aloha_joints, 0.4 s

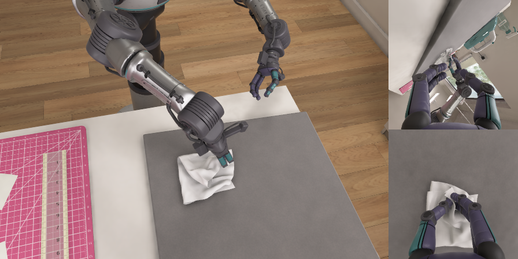R joints 109 41 43 45 -39 -63 25, 473 -330 904, 28 22 -93, 80 -59 10, 0, tips 0 -5 97, 8 2 98, -8 4 98. L joints 73 1 103 46 132 34 -24, 466 -133 921, 23 -93 -29, 74 -3 67, 18, tips 0 15 96, 8 -14 97, -8 -14 97. Torso joints 275. Camera 583 -679 1510, -28 51 -82, 85 52 3
[1.270, 0.014, 1.805, 0.811, 2.299, 0.600, -0.412, 0.22, 0.000, 0.015, 0.096, 0.008, -0.014, 0.097, -0.008, -0.014, 0.097, 1.894, 0.711, 0.755, 0.793, -0.684, -1.093, 0.434, 0.00, 0.000, -0.005, 0.097, 0.008, 0.002, 0.098, -0.008, 0.004, 0.098, 0.275]

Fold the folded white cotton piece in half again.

[1.270, 0.014, 1.806, 0.811, 2.299, 0.601, -0.413, 0.21, 0.000, 0.015, 0.097, 0.008, -0.014, 0.097, -0.008, -0.014, 0.097, 1.878, 0.669, 0.753, 0.774, -0.695, -1.140, 0.352, 0.00, 0.000, 0.005, 0.092, 0.008, -0.008, 0.093, -0.008, -0.004, 0.094, 0.275]
